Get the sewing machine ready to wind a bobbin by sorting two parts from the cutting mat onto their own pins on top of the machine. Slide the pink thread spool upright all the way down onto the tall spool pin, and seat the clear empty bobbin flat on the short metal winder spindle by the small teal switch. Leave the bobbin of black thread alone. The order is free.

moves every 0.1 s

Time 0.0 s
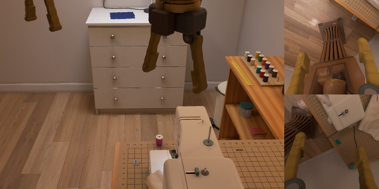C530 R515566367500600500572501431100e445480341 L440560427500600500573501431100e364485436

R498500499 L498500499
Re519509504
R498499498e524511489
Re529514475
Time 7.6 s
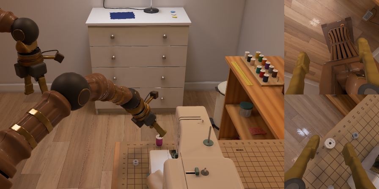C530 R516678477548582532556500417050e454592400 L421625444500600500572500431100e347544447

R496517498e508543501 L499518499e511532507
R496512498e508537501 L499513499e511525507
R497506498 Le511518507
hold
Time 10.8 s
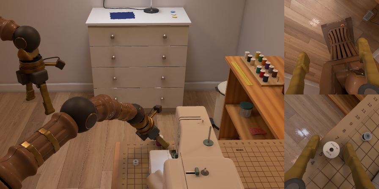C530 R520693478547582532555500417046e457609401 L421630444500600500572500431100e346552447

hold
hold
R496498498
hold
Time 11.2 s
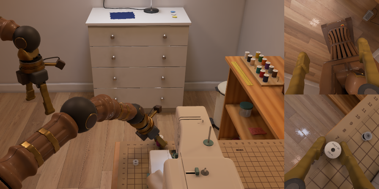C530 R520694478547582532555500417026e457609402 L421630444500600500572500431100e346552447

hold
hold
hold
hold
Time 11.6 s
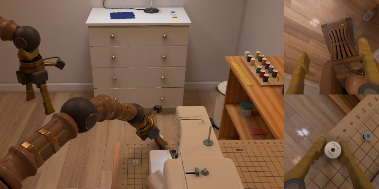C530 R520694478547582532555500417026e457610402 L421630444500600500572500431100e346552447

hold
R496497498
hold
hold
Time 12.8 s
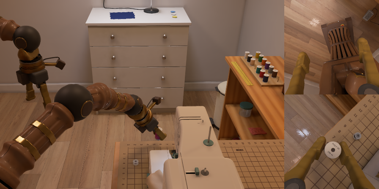C530 R518681476548582532555501417026e455599400 L421630444500600500572500431100e347552447

R485437474
R486437469
R487438466
R488439465e502464469
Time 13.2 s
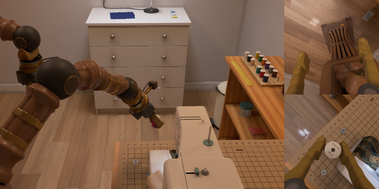C530 R514659466548582532555501417026e451578390 L421630444500600500572500431100e347552447

R489441464e503468466
R489441463
R489440462
R490440461500499500500
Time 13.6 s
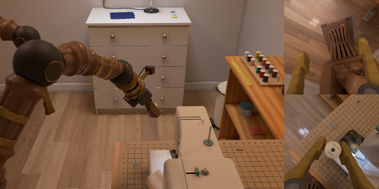C530 R511639454548582532555501417026e447563376 L421630444500600500572500431100e347551447

R492441459
R497443456
R503446453
R510450450
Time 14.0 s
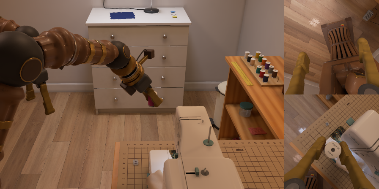C530 R511620439548581533556501417026e444553358 L421630444500600500572500431100e347551447

R518456447e520500461
R525462444e524505463
R530469442499500500500e527509465
R534474442
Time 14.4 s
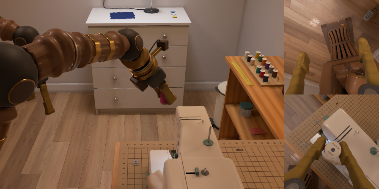C530 R520608421547582533557501418026e447551339 L421630444500600500572500431100e347551447

R537478443
R538482444
R538485446
R534490451
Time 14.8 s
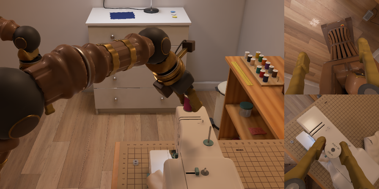C530 R533602402547582533557501418026e453554326 L421630444500600500572500431100e347551447

R530497458
R521505470
R511511482e520513504
R503510491e516510509
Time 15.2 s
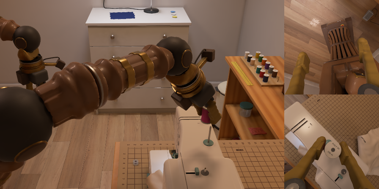C530 R541604393547582533556501417026e457558320 L421630444500600500572500431100e347551447

hold
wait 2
R498499499
hold
R498500499
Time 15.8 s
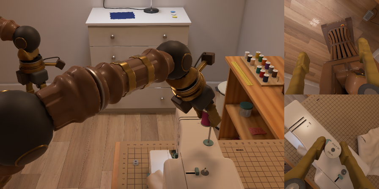C530 R541605393547582533556500417026e457559319 L421630444500600500572500431100e347552447

hold
hold
R498499498
hold
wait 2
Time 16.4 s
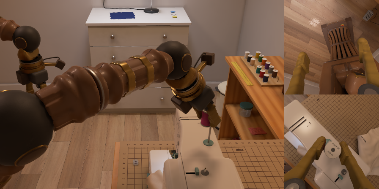C530 R541605393547582533556500417026e457559319 L421630444500600500572500431100e347552447

R500500500
R502501502
R503501503
R504502503
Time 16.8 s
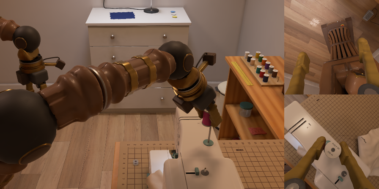C530 R542605394547582532556500417026e458559320 L421630444500600500572500431100e347552447

R504502502
R504502502
R504501502
R503502502
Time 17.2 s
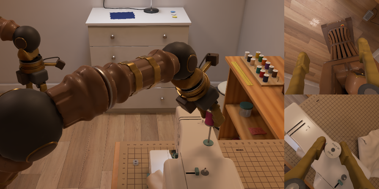C530 R544606395547582533556500417026e460560321 L421630444500600500572500431100e347552447

R501503501
R500504500
R499504499
R499505499
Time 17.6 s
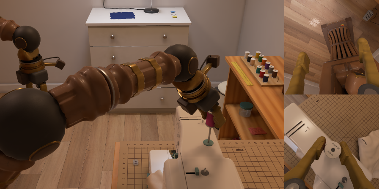C530 R545608396547582533556500417026e460560322 L421630444500600500572500431100e347552447

R498506499
R498506499
R498506498
R498506498
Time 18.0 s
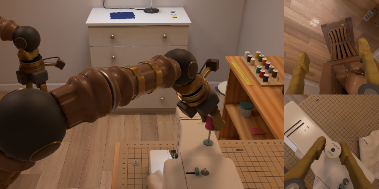C530 R545610396547582533556500417026e461560322 L421630444500600500572500431100e347552447

R498507498
R498506498
R498506498
R499506498
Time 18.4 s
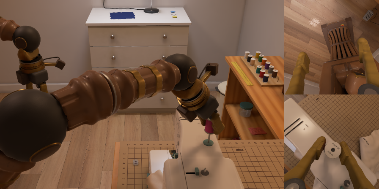C530 R545613396547582533556500417026e461560322 L421630444500600500572500431100e347552447

R499506498
R499506499
R498506499
R498506499
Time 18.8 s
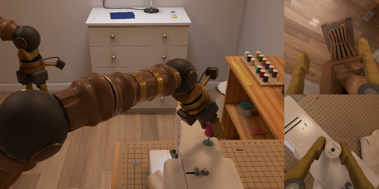C530 R545615396547582533556500417026e461561322 L421630444500600500572500431100e347552447

R498506499
R499506499
R499506499
R499506498
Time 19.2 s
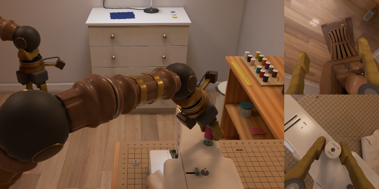C530 R545618396547582532556500417026e462561323 L421630444500600500572500431100e347552447

R498506498
R498506498
R498506498
R498506498
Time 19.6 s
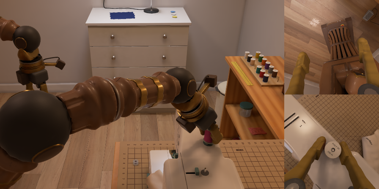C530 R545620396547582533556500417026e462561323 L421630444500600500572500431100e347552447

R498506498
R498506499
hold
hold
R498500499 L499500499
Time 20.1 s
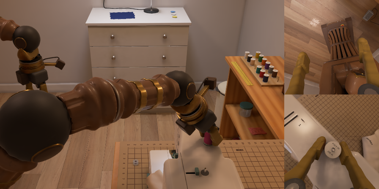C530 R545621396548582533556500417026e462561323 L421630444500600500572500431100e347552447

hold
hold
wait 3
R498500499500500500519
hold
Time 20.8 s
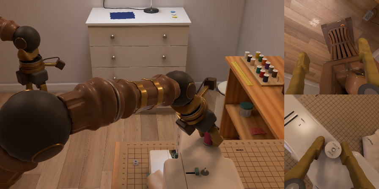C530 R545622396547582532556500417038e462561323 L421630444500600500572500431100e347552447

hold
hold
R498493498
R498482497
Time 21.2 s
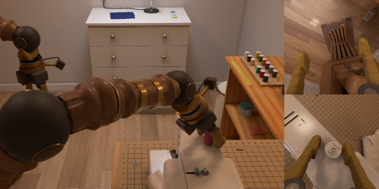C530 R545621396547582533556500417045e462561323 L421630444500600500572500431100e346552447

R493469498
R485457501499499501500
R473461509498498502497
R461479520497498504500
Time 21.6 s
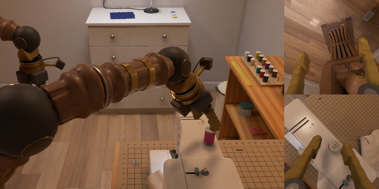C530 R539608397546583532557500418042e458559322 L421630444500600500572500431100e347552447

R450500529496498505500
R444512534496498505500e494492534
R442516534496497505500e494493535
R443518532496497505500e496495535
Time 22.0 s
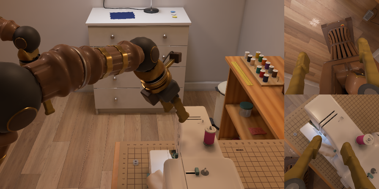C530 R521612409540587529559499420042e451554328 L421630444500600500572500431100e347552447

R446522532496497506500
R449527534496497506500
R453533536496497506500
R459541537496497506500
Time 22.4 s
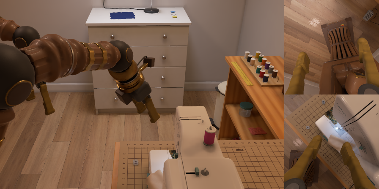C530 R504622421534591525562499422042e447551338 L421630444500600500572500431100e347551447

R466546536496497506500
R473551534496496506500
R481553530496497506500
R488557527496497505500
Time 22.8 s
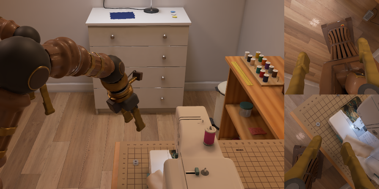C530 R495640432527594521565499424042e448553353 L421630444500600500572500431100e347551447

R494559525496497505500e532538553
R497560526497497505500
R498559526497497505500
R499560526497497505500
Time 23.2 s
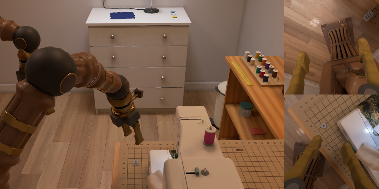C530 R494661442520596517567499426042e455563369 L421630444500600500572500431100e347551447

R499560524496497505500
R501559522496497505500
R502555517497497504500
R502547512498498503500
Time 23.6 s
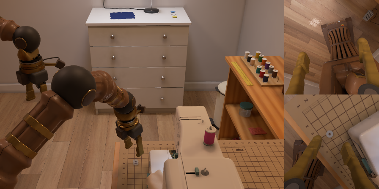C530 R494681450513598513570500428042e461579382 L421630444500600500572500431100e346551447

R502537506
R501526503
R500517501
R500508500
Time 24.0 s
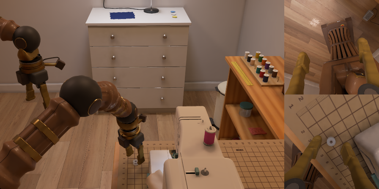C530 R495690451512598512570500429042e463587387 L421630444500600500572500431100e346551447

hold
hold
hold
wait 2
R498500499
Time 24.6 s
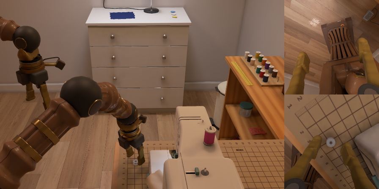C530 R495691451513598512570500429042e463588387 L421630444500600500572500431100e347551447

R498502499
R499504500
R499505501
R500506501500499500500
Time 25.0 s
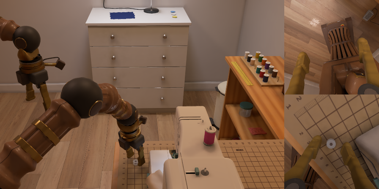C530 R495692452513598512570500429042e464589388 L421630444500600500572500431100e347551447

R499506500
R499506499
R499505499
R499504500
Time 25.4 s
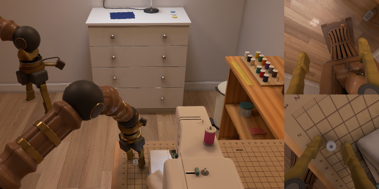C530 R496695452512598512571500429042e464591388 L421630444500600500572500431100e347551447

hold
hold
hold
R498499498500500500468
hold
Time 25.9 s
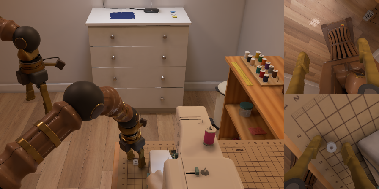C530 R496695452512598512571500429042e464591389 L421630444500600500572500431100e347551447

hold
R499499499
hold
hold
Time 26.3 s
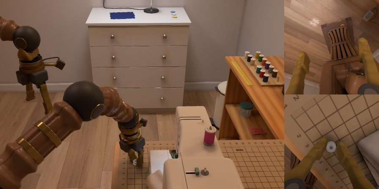C530 R496695452512599512571500429019e464591389 L421630444500600500572500431100e347551447

hold
hold
R498486499
R498472498e504501496
R498454494500502500500e502489490
